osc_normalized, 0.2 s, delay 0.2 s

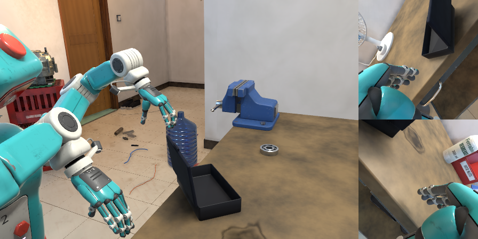R 297 51 44, 0 0 -100, 100 0 0, 63, tips 10 -8 81, 14 69 82, 3 70 83, -8 70 80, -19 69 68. L 224 321 106, 0 0 -100, -100 0 0, 63, tips 10 8 81, 14 -69 82, 3 -70 83, -8 -70 80, -19 -69 68. Camera 585 -243 347, -44 84 -33, 89 45 -4

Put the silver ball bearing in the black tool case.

[0.000, 0.000, 0.000, 0.000, 0.000, 0.000, -1.00, 0.000, 0.000, 0.000, 0.000, 0.000, 0.000, 0.000, 0.000, 0.000, 0.000, 0.000, 0.000, 0.000, 0.000, 0.000, 0.000, 0.000, 0.000, 0.000, 0.000, 0.000, -1.00, 0.000, 0.000, 0.000, 0.000, 0.000, 0.000, 0.000, 0.000, 0.000, 0.000, 0.000, 0.000, 0.000, 0.000, 0.000]
